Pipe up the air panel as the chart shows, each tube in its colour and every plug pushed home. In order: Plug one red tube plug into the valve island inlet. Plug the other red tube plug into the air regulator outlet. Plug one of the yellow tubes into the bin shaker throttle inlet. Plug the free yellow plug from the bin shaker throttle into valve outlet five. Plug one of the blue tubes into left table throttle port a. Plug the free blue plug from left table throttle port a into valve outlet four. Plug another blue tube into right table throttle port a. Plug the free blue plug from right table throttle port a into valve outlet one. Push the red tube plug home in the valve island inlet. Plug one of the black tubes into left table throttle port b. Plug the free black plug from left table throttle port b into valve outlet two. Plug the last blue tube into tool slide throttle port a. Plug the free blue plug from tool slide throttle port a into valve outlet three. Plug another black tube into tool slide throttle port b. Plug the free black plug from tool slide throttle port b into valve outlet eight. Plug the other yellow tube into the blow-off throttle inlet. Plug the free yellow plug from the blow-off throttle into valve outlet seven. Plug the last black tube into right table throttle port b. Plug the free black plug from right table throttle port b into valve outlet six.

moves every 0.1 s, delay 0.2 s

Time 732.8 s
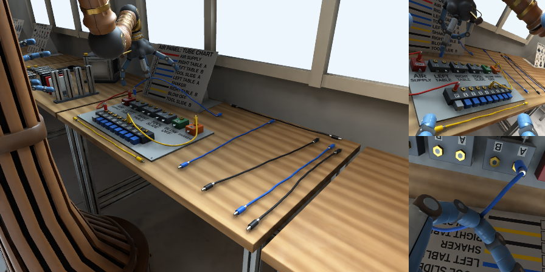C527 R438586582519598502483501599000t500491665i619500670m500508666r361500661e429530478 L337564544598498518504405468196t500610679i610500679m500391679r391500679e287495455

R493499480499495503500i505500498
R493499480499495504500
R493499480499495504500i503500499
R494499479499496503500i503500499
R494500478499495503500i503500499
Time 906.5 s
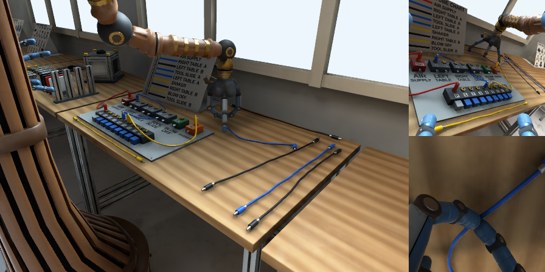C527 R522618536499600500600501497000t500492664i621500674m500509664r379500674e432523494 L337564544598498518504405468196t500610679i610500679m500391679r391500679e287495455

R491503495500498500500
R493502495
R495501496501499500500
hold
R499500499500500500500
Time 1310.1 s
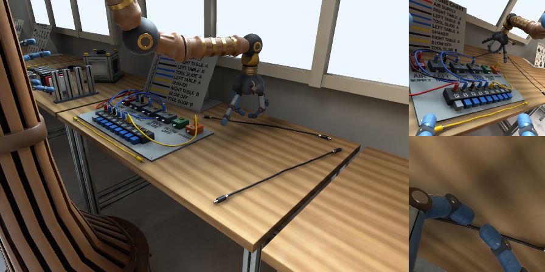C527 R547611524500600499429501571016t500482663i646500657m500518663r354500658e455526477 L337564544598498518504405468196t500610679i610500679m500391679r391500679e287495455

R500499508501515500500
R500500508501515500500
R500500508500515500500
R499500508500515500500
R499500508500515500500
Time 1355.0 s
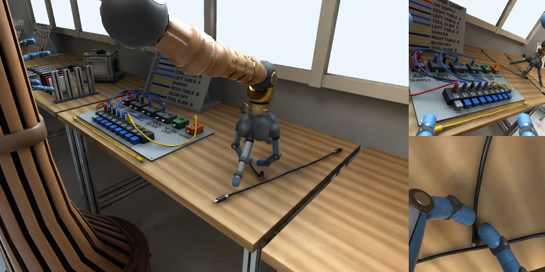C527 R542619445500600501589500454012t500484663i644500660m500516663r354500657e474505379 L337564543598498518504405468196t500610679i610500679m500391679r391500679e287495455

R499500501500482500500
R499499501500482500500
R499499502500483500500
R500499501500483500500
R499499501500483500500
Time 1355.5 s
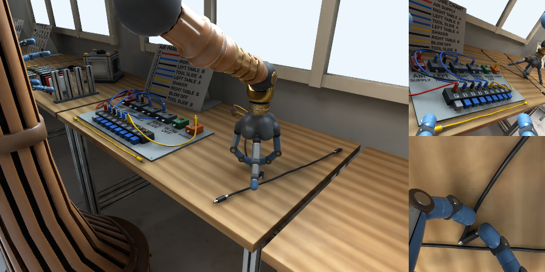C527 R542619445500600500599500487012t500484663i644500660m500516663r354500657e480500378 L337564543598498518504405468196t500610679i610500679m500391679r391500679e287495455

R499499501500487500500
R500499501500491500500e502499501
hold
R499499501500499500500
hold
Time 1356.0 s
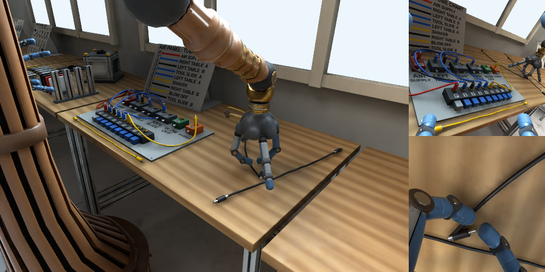C527 R542619446500600500599500514012t500484663i644500660m500516663r354500657e484497377 L337564543598498518504405468196t500610679i610500679m500391679r391500679e287495455

hold
R499502500
R498504500
R497506500
R497506499
R498506500
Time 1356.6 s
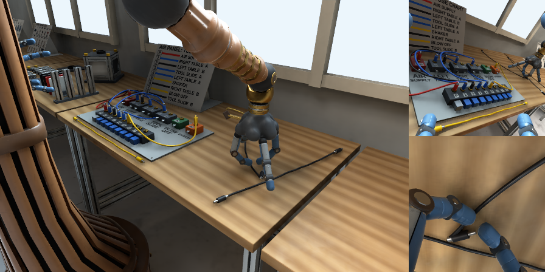C527 R542620446500600500599500515012t500484663i644500660m500516663r354500657e483498378 L337564543598498518504405468196t500610679i610500679m500391679r391500679e287495455

R498505500
R499504501
R499503501
R499502501
hold
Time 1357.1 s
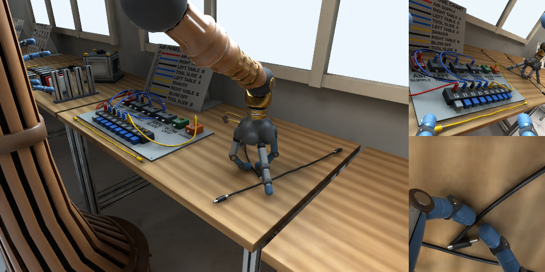C527 R541623445500600500599500515012t500484663i644500660m500516663r354500657e482499379 L337564543598498518504405468196t500610679i610500679m500391679r391500679e287495455

R500500500
hold
hold
hold
R499499501t500505500i502500498m500495500
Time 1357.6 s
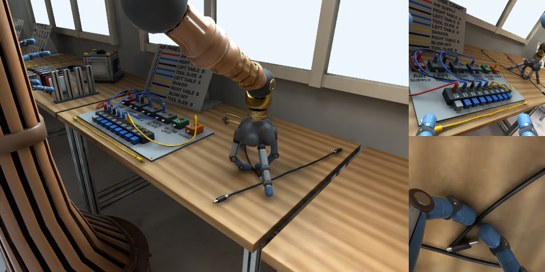C527 R541624445500600500599500515012t500484663i644500660m500516663r354500657e482500379 L337564543598498518504405468196t500610679i610500679m500391679r391500679e287495455

hold
Rt500505500m500495500
Rt500505500i503500497m500495500
Rt500505500m500495500
Rt500502499i503500497m500497498r501500501
Rt500504496i499500500m500493495r504500504
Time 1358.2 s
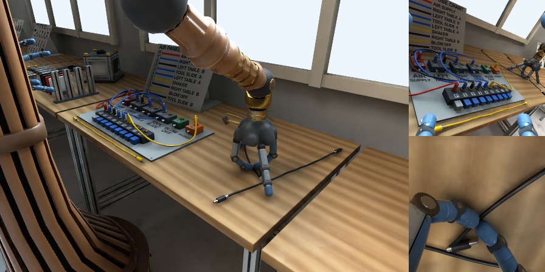C527 R541624445500600500599500515000t500491663i642500661m500510663r354500657e482500379 L337564543598498518504405468196t500610679i610500679m500391679r391500679e287495455

Ri496500503r508500507
Rt500505497i495500504r509500508
Ri496500503r508500507
Rr506500505
Ri498500501r505500503
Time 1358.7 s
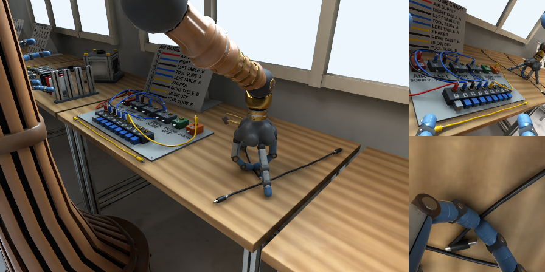C527 R541624445500600500599500515000t500491664i635500667m500509663r362500664e482500379 L337564543598498518504405468196t500610679i610500679m500391679r391500679e287495455

R499499500i499500501
R499497500r503500502
R499493500r507500504
R499489499r508500505
R499487498r506500503
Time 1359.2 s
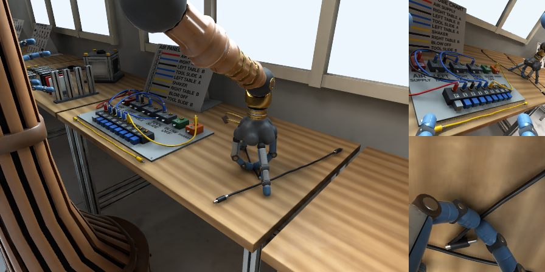C527 R541623445500600501599500515000t500492664i631500669m500509664r367500668e482499379 L337564543598498518504405468196t500610679i610500679m500391679r391500679e287495455

R499485496r505500503
R499483493500501500500r504500502
R499480488r504500502e487499488
R499479486500501501500e483502487
R498481486500502501500
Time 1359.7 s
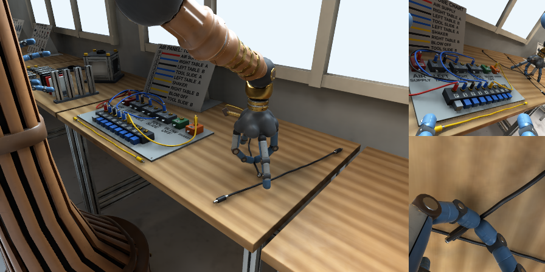C527 R541615442500600500599500514000t500492664i632500669m500509664r377500673e481496374 L337564543598498518504405468196t500610679i610500679m500391679r391500679e287495455

R497486489500502500500
R497493495500502500500
R495499501499502500500
R491504506499502500500
R488508508500502500500
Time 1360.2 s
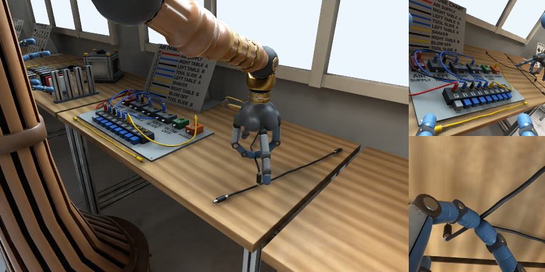C527 R539608437500600501599500511000t500492664i632500669m500509664r379500674e475495368 L337564543598498518504405468196t500610679i610500679m500391679r391500679e287495455

R487510510500502500500
R487510510500503500500
R488510509
R489510508500502500500
R489509507
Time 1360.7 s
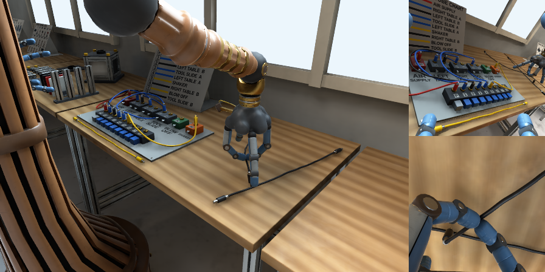C527 R533613441500600501600500506000t500492664i632500669m500509664r379500674e471499370 L337564543598498518504405468196t500610679i610500679m500391679r391500679e287495455

R490509507500501500500e498504504
R491510508500501500500
R492510507500501500500
R493507506500501500500
R495503503
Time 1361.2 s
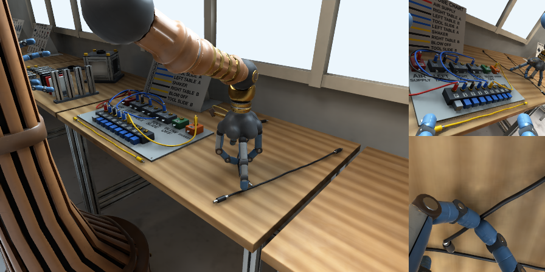C527 R528618445499600501600501504000t500492664i632500669m500509664r379500674e469503373 L337564543598498518504405468196t500610679i610500679m500391679r391500679e287495455

R497501502
hold
hold
hold
hold
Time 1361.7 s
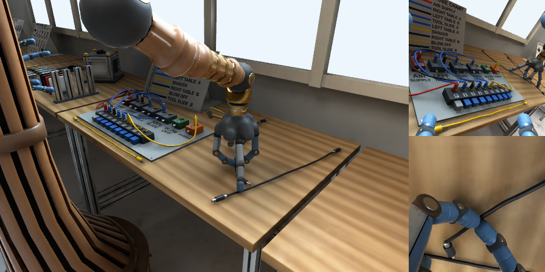C527 R526620446499600501600501503000t500492664i632500669m500509664r379500674e468505374 L337564543598498518504405468196t500610679i610500679m500391679r391500679e287495455

Rt500503497i502500499m500494496r498500499
Rt500498498i505500496m500500497r489500493
Rt500493499i509500492m500506499r484500490
Rt500491499i508500494m500509499r484500489
Ri511500491r487500490
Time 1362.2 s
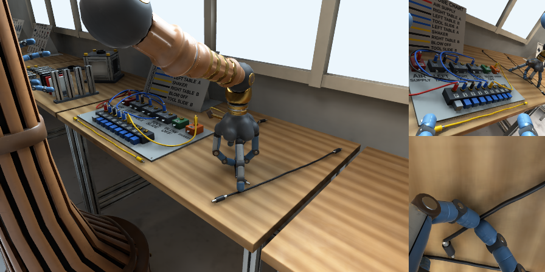C527 R526620446499600501600501503000t500490663i634500668m500509663r373500671e468505374 L337564543598498518504405468196t500610679i610500679m500391679r391500679e287495455

Rr490500492
Rr494500495
hold
Rr498500499
Rr498500499
hold
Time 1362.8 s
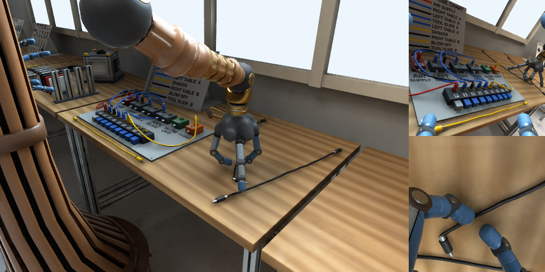C527 R526620446499600501600501503016t500482663i646500658m500518662r356500658e468505374 L337564543598498518504405468196t500610679i610500679m500391679r391500679e287495455

hold
hold
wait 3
R499500497500502500500
R499500494500504500500
R498501490500505500500
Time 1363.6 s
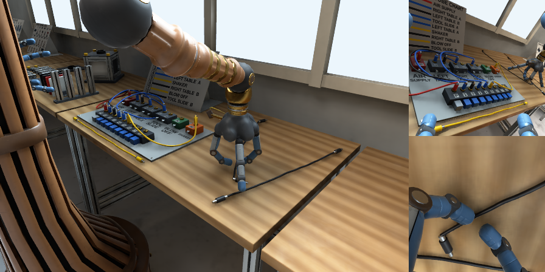C527 R526620446499600501600501503016t500482663i646500658m500518662r354500657e468505374 L337564543598498518504405468196t500610679i610500679m500391679r391500679e287495455

R496501488500505500500
R496501487500506500500
R497501488499506500500
R498502488499506500500
R498502488500506500500
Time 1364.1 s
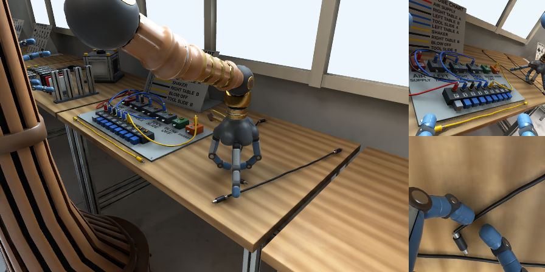C527 R525621440499600501600501492016t500482663i646500658m500518662r354500657e463505371 L337564543598498518504405468196t500610679i610500679m500391679r391500679e287495455

R498502490500505500500e494499495
R499501494500503500500
R499500497500502500500
hold
R500499501
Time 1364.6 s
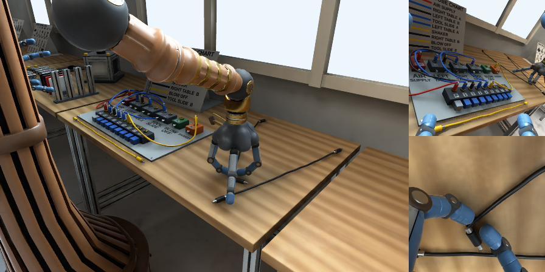C527 R524622435499600501599501484016t500482663i646500658m500518662r354500657e460505369 L337564543598498518504405468196t500610679i610500679m500391679r391500679e287495455

hold
hold
hold
R500502501
R500505501
R500505501
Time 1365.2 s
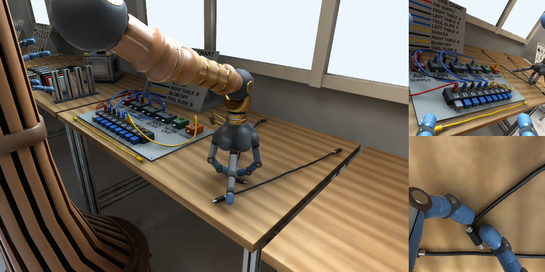C527 R524622434499600501599501484016t500482663i646500658m500518662r354500657e459505369 L337564543598498518504405468196t500610679i610500679m500391679r391500679e287495455

R500503500
hold
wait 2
Rt500505500m500495500
hold
Rt500505500
